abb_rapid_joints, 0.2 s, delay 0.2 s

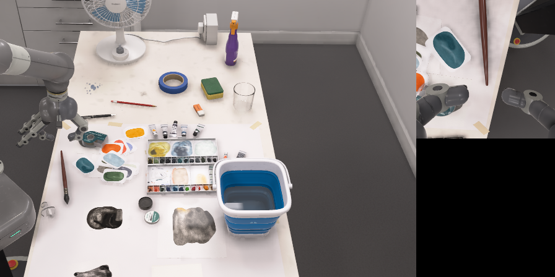R joints -58 12 47 121 -24 64 -140, -31 396 894, -4 -8 -100, -62 -78 9, 42, tips 0 -34 158, 30 122 159, 0 31 160, -30 122 159. Torso joints 630. Camera 1116 -243 2091, -47 56 -69, 74 67 4
MoveAbsJ [-57.9,12.5,47.0,121.1,-24.4,63.7,-140.1], vmax, fine, tool0;
g_MoveTo 41.7;
Set_thumb [0.0,-33.7,158.4];
Set_index [30.3,122.4,159.1];
Set_middle [0.0,31.3,160.4];
Set_ring [-30.3,122.4,159.1];
Set_torso [630.0];

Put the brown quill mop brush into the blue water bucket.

MoveAbsJ [-63.1,20.9,45.9,123.1,-29.5,54.1,-134.6], vmax, fine, tool0;
g_MoveTo 42.0;
Set_thumb [0.0,-33.7,158.2];
Set_index [30.3,124.8,156.5];
Set_middle [0.0,32.0,160.6];
Set_ring [-30.3,124.8,156.5];
